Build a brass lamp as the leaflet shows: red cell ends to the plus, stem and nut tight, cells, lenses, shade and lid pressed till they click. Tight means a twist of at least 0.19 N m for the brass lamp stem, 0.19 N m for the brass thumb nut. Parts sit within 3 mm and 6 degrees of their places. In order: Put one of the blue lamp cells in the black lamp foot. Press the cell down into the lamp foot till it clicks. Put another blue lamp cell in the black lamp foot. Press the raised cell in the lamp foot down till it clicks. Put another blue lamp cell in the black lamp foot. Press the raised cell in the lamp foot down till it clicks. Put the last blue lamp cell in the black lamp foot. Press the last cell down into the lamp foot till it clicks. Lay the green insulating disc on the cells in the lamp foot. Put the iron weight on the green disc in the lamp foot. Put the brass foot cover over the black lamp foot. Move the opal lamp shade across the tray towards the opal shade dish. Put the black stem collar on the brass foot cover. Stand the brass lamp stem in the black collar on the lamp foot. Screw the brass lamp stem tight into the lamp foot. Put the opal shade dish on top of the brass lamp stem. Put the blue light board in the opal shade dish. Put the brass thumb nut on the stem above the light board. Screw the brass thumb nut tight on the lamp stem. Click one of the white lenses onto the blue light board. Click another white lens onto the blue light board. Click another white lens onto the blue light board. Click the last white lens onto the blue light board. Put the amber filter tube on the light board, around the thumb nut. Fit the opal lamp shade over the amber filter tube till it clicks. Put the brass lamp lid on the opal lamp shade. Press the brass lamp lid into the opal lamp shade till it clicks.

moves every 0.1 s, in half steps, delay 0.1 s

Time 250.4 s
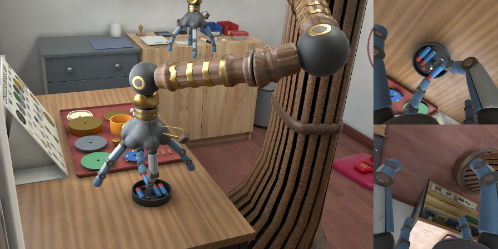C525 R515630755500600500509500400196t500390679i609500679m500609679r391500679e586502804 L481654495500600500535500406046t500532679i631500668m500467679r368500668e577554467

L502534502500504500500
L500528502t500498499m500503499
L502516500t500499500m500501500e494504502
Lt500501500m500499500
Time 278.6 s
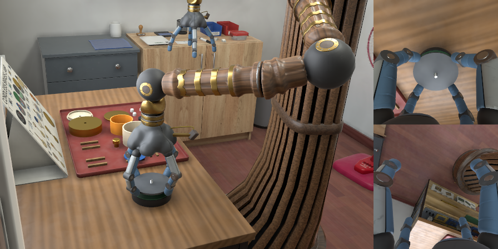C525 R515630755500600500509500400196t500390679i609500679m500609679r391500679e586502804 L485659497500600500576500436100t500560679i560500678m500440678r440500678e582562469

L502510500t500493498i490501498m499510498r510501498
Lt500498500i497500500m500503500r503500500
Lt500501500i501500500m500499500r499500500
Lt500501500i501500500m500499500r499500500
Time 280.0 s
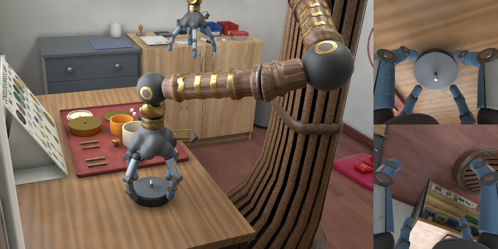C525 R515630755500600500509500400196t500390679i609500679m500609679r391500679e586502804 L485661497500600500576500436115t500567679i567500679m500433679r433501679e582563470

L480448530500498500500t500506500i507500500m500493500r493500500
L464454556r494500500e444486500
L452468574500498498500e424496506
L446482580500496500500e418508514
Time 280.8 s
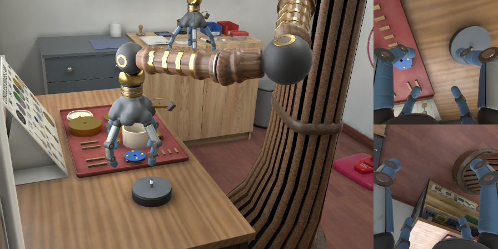C525 R515630755500600500509500400196t500390679i609500679m500609679r391500679e586502804 L467648522500600500579500439127t500573679i573500679m500426679r427500679e558562473

L446494582502496502500
L446494582502496500500e416508540
L446494582e414504544
L446494584500498502500e418506548
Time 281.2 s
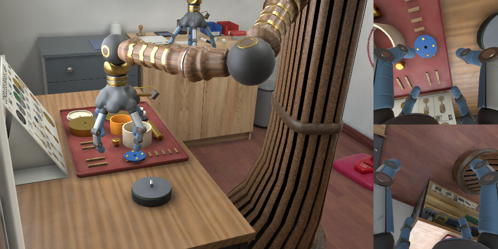C525 R515630755500600500509500400196t500390679i609500679m500609679r391500679e586502804 L455647540501600500581500441127t500573679i574500679m500426679r427500679e539565480

L446494584500496502500e422506552
L446494582500496502500e424504556
L448494582500496502500e426504560
L446494582e430502562
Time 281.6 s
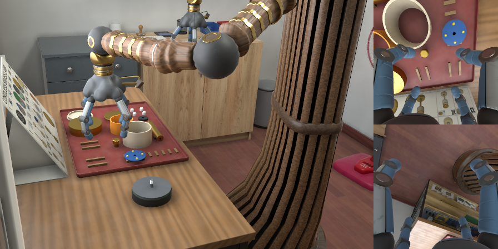C525 R515630755500600500509500400196t500390679i609500679m500609679r391500679e586502804 L442646559501600500583499443127t500573679i574500679m500426679r427500679e521566492

L446494580500496502500e432500566
L446494580e434498570
L448496582502496502500e438500574
L448500580e442498576
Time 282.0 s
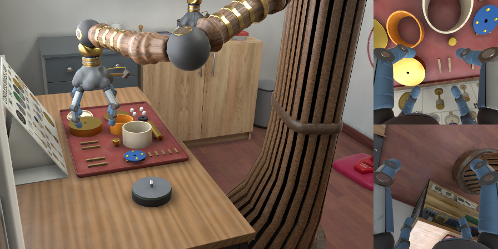C525 R515630755500600500509500400196t500390679i609500679m500609679r391500679e586502804 L429645577501600499584499446127t500573679i574500679m500426679r427500679e505566507

L450512574500498502500e448498576
L458524564500498504500
L474534538500498504500
L490536512
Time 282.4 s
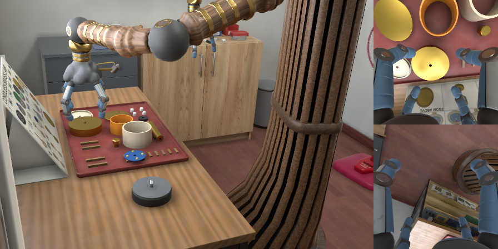C525 R515631755500600500509500400196t500390679i609500679m500609679r391500679e586502804 L418648594501600500585499448127t500573679i574500679m500426679r427500679e494566523

L502522498
L504506496
hold
hold
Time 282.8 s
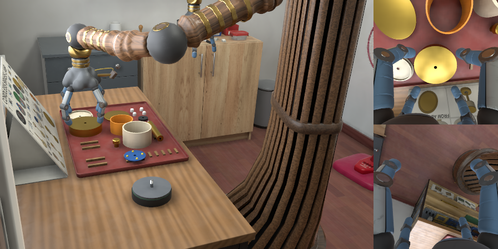C525 R515630755500600500509500400196t500390679i609500679m500609679r391500679e586502804 L417653596500600500586500448127t500573679i574500679m500426679r427500679e493568526

hold
L502500498
L502500496
L502500496
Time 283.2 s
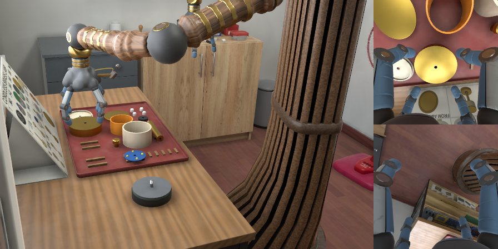C525 R515630755500600500509500400196t500390679i609500679m500609679r391500679e586502804 L417653596500600500586500448127t500573679i574500679m500426679r427500679e493569526

hold
hold
L504518500
L506536500
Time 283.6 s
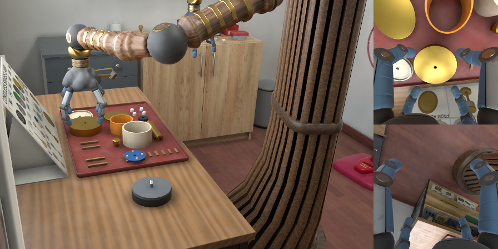C525 R515630755500600500509500400196t500390679i609500679m500609679r391500679e586502804 L417654596500600500586500448127t500573679i574500679m500426679r427500679e493569526

L506540500
L504534500e500510512
L502518498
hold
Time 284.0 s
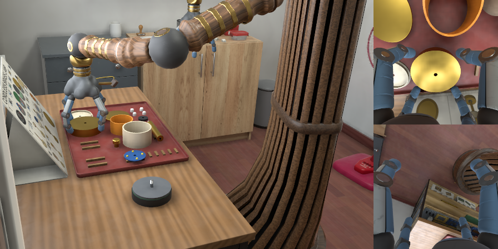C525 R515630755500600500509500400196t500390679i609500679m500609679r391500679e586502804 L417662596500600500585500448127t500573679i574500679m500426679r427500679e494572528

hold
L502498498t500494500i494500500m500506500r506500500
Lt500489500i489500500m500511500r511500500
Lt500488500i488500500m500512500r512500500
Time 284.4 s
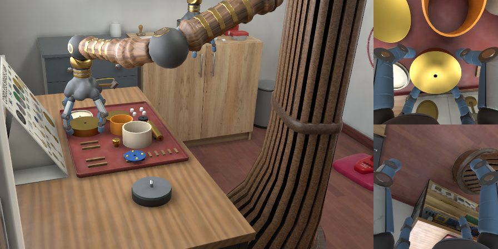C525 R515630755500600500509500400196t500390679i609500679m500609679r391500679e586502804 L417662596500600500586500448125t500572679i573500679m500427679r428500679e494572528

Lt500499500i498500500m500502500r502500500
Lt500495499i491500499m500509499r508500499
Lt500490498i484500497m501516497r515500497
Lt500487498i481500497m501519497r518500497
Lt500488498
Lm500518497
hold
Li482499497
L502496498
L502482498
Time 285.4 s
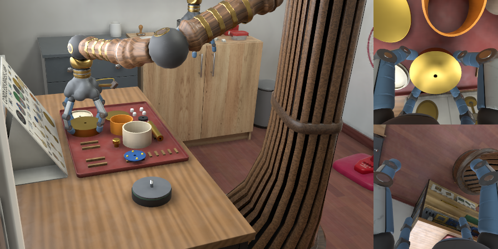C525 R515630755500600500509500400196t500390679i609500679m500609679r391500679e586502804 L417662596500600500586500448113t500566679i567501679m500433679r434500678e494572528

L504462496
L512446484
L526438462502502500500
L540448440e528480436
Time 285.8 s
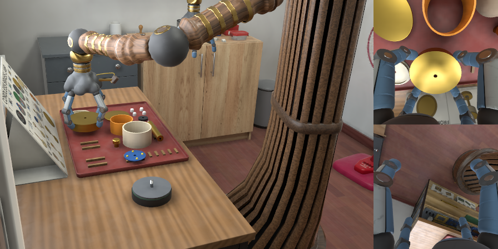C525 R515630755500600500509500400196t500390679i609500679m500609679r391500679e586502804 L418656595499600500586500448113t500566679i567500679m500433679r434500678e495570525

L552466424500504498500e540486428
L556482416e550494428
L558492416500504498500e556496430
L558494416500504498500
